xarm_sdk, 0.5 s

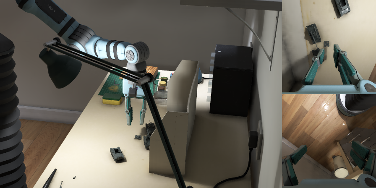R 429 -354 104, 0 0 -100, 0 100 0, 120. L 409 452 70, 0 0 -100, -69 -73 0, 28. Camera 1554 -343 793, -74 53 -41, 57 82 2
right.set_servo_cartesian([429.0, -354.0, 104.0, -180.0, -0.1, -180.0])
right.set_gripper_position(850)
left.set_servo_cartesian([409.3, 452.2, 70.3, 179.9, 0.1, -43.3])
left.set_gripper_position(195)

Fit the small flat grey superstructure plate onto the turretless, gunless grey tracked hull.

right.set_servo_cartesian([429.1, -353.9, 99.7, -180.0, 0.0, -180.0])
left.set_servo_cartesian([409.9, 452.2, 66.4, 179.9, 0.1, -43.3])
